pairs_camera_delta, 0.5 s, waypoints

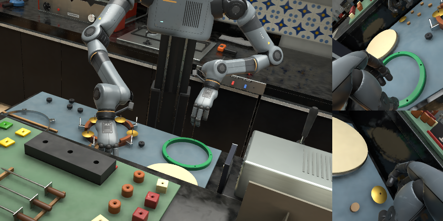R -191 166 1188, -13 86 49, 20 51 -84, 31, tips 17 13 109, 27 79 111, 6 44 75, -13 40 66. L 128 38 1413, -13 87 48, 35 -41 84, 34, tips 17 -22 123, 26 -72 124, 6 -72 125, -13 -40 67. Base. Camera 815, 14 -87 -48

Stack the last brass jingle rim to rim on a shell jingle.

R: position x=-2 y=+52 z=-11 rotation rx=-0.4 ry=-1.9 rz=-0.6 grip=+1 thumb thumb_x=+0 thumb_y=+0 thumb_z=+0 index index_x=+1 index_y=+0 index_z=+0 middle middle_x=+0 middle_y=+0 middle_z=-1 ring ring_x=+0 ring_y=+1 ring_z=+0 | L: position x=+0 y=+0 z=+0 rotation rx=+0.1 ry=+0.0 rz=+0.0 grip=+1 thumb thumb_x=+0 thumb_y=+0 thumb_z=+0 index index_x=+0 index_y=+0 index_z=+0 middle middle_x=+0 middle_y=+0 middle_z=+0 ring ring_x=+0 ring_y=+0 ring_z=+0 | base forward=+0 left=+0 turn_left=+0.0
